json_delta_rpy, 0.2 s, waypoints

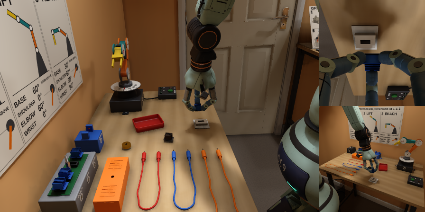R 265 -215 82, 0 -29 -96, 86 -49 15, 21, tips 0 -18 147, 17 10 146, -15 9 146. Base. Camera 371 509 433, 3 -90 -43, -100 0 -6

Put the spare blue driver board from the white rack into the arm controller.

{"arm": {"position": {"x": 22.8, "y": 18.0, "z": 16.0}, "rotation": {"roll": 0.1, "pitch": 0.1, "yaw": 0.0}, "grip": 0.04, "thumb": {"thumb_x": 0.0, "thumb_y": 5.2, "thumb_z": -1.9}, "index": {"index_x": -6.8, "index_y": -5.4, "index_z": -2.7}, "middle": {"middle_x": 5.5, "middle_y": -3.6, "middle_z": -2.3}}, "base": {"forward": 0.0, "left": -0.2, "turn_left": 0.0}}
